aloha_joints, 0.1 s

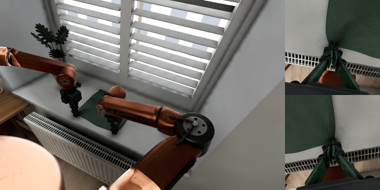R joints 123 62 -90 124 100 -76 84, 629 -90 21, -3 0 -100, 5 -100 0, 3. L joints 124 73 -99 107 -76 74 -127, 626 184 21, -3 0 -100, -5 -100 0, 2. Torso joints 24. Camera 248 -325 693, 73 21 -65, 38 -92 13
[2.161, 1.278, -1.736, 1.867, -1.328, 1.295, -2.218, 0.01, 2.139, 1.076, -1.566, 2.171, 1.740, -1.327, 1.467, 0.02, 0.024]

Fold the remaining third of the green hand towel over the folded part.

[2.159, 1.277, -1.738, 1.865, -1.329, 1.294, -2.220, 0.03, 2.136, 1.068, -1.568, 2.169, 1.734, -1.324, 1.473, 0.04, 0.024]
